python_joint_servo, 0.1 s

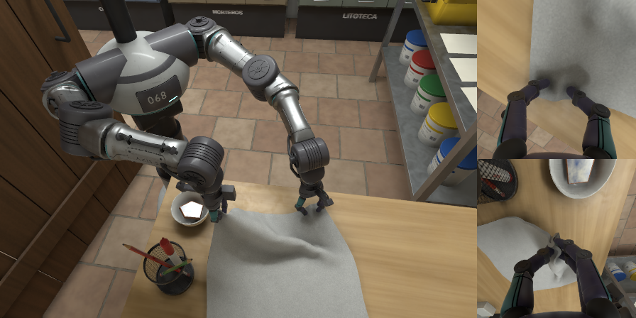R joints 111 4 62 49 -56 -82 -96, 442 -46 120, 5 5 -100, -71 71 0, 0, tips 0 -6 96, 8 2 97, -8 3 97. L joints 92 11 64 33 109 64 -82, 515 157 13, 24 -2 -97, -22 -98 -4, 25, tips 0 17 96, 8 -13 97, -8 -25 97. Torso joints 268. Camera 704 -148 660, -52 31 -80, 58 81 -6
right.servo_j([1.939, 0.063, 1.083, 0.861, -0.983, -1.423, -1.676])
right.gripper.move(0.000)
right.move_thumb(0.000, -0.006, 0.096)
right.move_index(0.008, 0.002, 0.097)
right.move_middle(-0.008, 0.003, 0.097)
left.servo_j([1.603, 0.198, 1.119, 0.583, 1.895, 1.121, -1.436])
left.gripper.move(0.025)
left.move_thumb(0.000, 0.017, 0.096)
left.move_index(0.008, -0.013, 0.097)
left.move_middle(-0.008, -0.025, 0.097)
torso.move(0.268)

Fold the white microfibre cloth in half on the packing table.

right.servo_j([1.938, 0.060, 1.083, 0.855, -0.983, -1.425, -1.679])
right.move_thumb(0.000, 0.028, 0.060)
right.move_index(0.008, -0.029, 0.070)
right.move_middle(-0.008, -0.027, 0.072)
left.servo_j([1.596, 0.190, 1.119, 0.580, 1.895, 1.118, -1.431])
left.gripper.move(0.016)
left.move_thumb(0.000, 0.013, 0.096)
left.move_index(0.008, -0.008, 0.097)
left.move_middle(-0.008, -0.020, 0.097)
